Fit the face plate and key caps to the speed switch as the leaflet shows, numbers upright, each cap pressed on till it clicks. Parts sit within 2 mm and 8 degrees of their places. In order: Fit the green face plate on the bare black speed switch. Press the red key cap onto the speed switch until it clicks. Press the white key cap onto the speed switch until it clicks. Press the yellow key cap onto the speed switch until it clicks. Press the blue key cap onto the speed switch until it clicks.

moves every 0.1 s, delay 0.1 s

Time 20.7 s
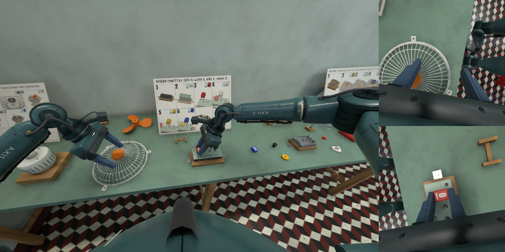C541 R512614336461592495487499599025e593539303 L436598318544590506513500401079e377575253

R500507500
R500505500
R500502500499500500516
hold
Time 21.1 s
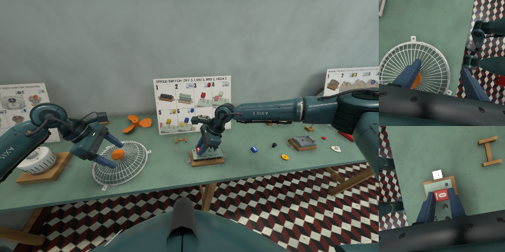C541 R511614337461592495487500599025e593539303 L436598318544590506513500401079e377575253

R500501500500500500500
hold
R500497500 L501500500500500500474
R501485500 L509500502500499499500
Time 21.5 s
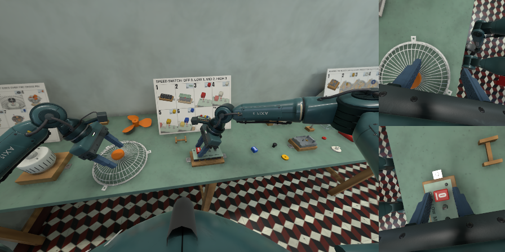C541 R512615336461592495487500599041e593539303 L436598318544590506513500401078e377575253

R505473499500501500500 L520500504500499498500
R519469495500503500500 L532499506501498496500
R535473490500504500500 L541499507501496495500
R547482486500504500500e539489471 L546499508501495495500
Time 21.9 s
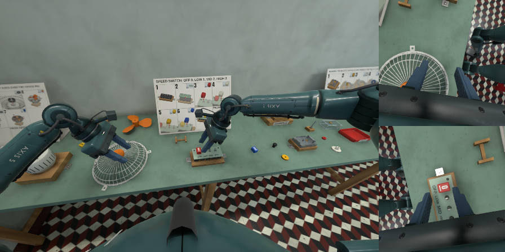C541 R519603334461592497490499600041e602534297 L448598320548587508517500401053e382579259

R552491485499505500500e542495465 L546499508501496495500
R553496484499505500500e541499461 L545499508501496495500
R553496484500505500500 L542500508501496495500
R553496484500505499500 L533499506501497496500
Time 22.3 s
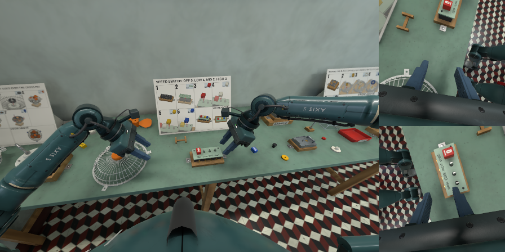C541 R538601328460592499497500600041e615533286 L465598323553584512522500402053e389585265

R551495485499505499500 L522500504501498497500e514510509
R541496488499504500500 L510500502
R529498491 L503500501
R515499496
